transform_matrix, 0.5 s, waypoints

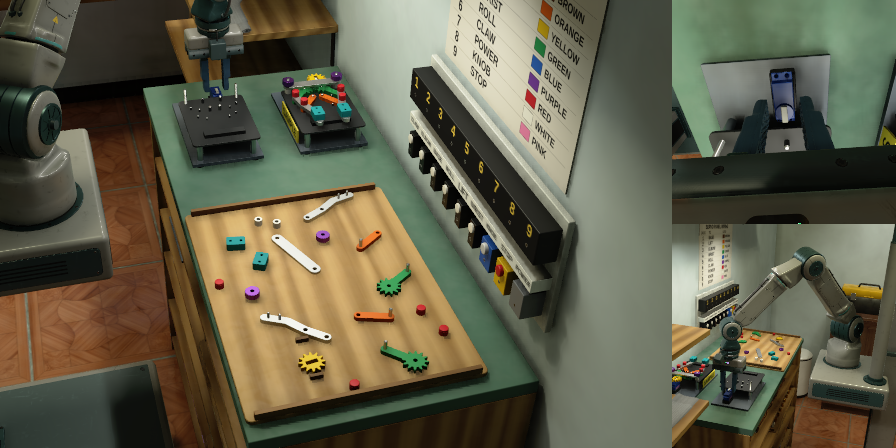R 442 364 65, 0 0 -100, 100 1 0, 29. Base. Camera 127 -1375 1038, 26 76 -60, 95 -30 3
matrix: -0.012 1.000 -0.001 0.442 1.000 0.012 -0.002 0.364 -0.002 -0.001 -1.000 0.065; gripper: 0.029
base: 0.000 0.000 0.000

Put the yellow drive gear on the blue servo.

matrix: 0.042 0.999 0.001 0.440 0.999 -0.042 -0.001 0.267 -0.001 0.001 -1.000 0.133
